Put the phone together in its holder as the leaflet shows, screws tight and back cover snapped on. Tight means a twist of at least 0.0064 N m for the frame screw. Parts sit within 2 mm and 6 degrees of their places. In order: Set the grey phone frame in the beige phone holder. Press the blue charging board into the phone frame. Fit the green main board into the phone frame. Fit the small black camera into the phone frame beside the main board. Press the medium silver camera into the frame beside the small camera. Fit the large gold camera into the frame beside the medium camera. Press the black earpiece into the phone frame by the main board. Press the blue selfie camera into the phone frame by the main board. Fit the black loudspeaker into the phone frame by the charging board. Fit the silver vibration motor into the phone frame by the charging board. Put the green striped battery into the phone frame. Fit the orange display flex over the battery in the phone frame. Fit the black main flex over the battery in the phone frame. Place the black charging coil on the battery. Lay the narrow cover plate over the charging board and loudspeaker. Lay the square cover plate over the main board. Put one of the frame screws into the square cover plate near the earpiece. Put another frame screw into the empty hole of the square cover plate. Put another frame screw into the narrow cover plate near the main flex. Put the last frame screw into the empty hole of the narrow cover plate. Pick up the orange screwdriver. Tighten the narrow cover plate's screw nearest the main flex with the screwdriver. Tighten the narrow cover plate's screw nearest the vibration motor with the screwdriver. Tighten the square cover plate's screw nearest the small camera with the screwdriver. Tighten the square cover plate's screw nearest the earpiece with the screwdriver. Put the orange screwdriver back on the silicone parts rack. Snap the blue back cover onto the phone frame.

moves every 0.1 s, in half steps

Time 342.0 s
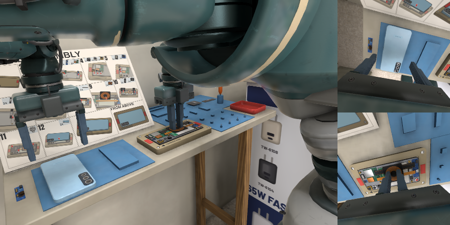C518 R503562401500600501579500561016e566506444 L440552355498600501579500561092e437491279

R500486500
R503482510
R506484519
R506484525
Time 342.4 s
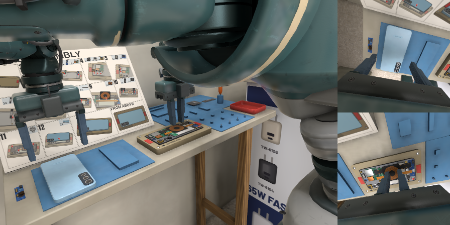C518 R504559403500600501579500561021e567504445 L440552355498600501579500561092e437491279

R508484526500502500500
R512488534500514500500
R516494542500526500500
R517500545498532499500
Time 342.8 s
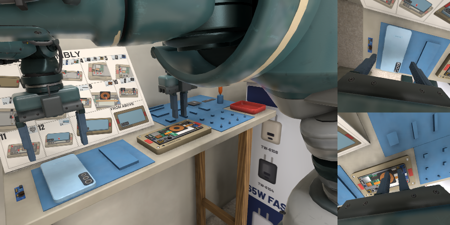C518 R507556411500600500586500551021e572502448 L440552355499600501579500561092e437491279

R517500545498534499500
R519500544500534500500
R519500544500534500500
R518500546500534500500
